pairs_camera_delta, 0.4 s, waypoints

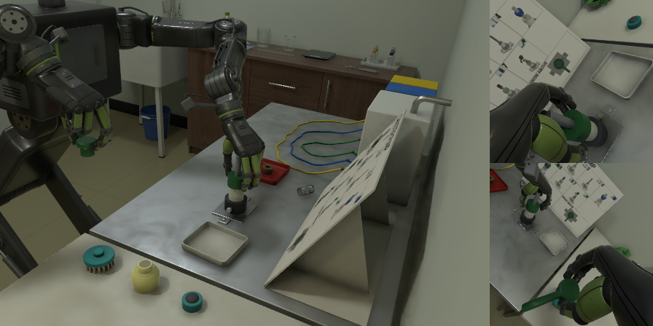R -298 -44 783, -7 88 46, 98 16 -15, 30, tips 15 23 124, 24 68 126, 6 69 125, -10 43 56, -22 42 51. L -16 36 966, -7 88 46, -61 -40 68, 56, tips 15 -11 124, 24 -82 125, 6 -83 125, -10 -40 66, -21 -39 59. Base. Camera 563, 7 -89 -46

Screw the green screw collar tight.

R: position x=-1 y=+0 z=-1 grip=-15 thumb thumb_x=+2 thumb_y=+18 thumb_z=-4 index index_x=-1 index_y=-8 index_z=-2 middle middle_x=+0 middle_y=-9 middle_z=-3 ring ring_x=+0 ring_y=+0 ring_z=+0 little little_x=+0 little_y=+0 little_z=+0 | L: position x=-1 y=+0 z=-2 rotation rx=+3.1 ry=-38.7 rz=-20.4 grip=-1 thumb thumb_x=+0 thumb_y=+0 thumb_z=+0 middle middle_x=+0 middle_y=-1 middle_z=+0 ring ring_x=+0 ring_y=+0 ring_z=+0 little little_x=+1 little_y=+0 little_z=-1 | base forward=+0 left=+0 turn_left=+0.0
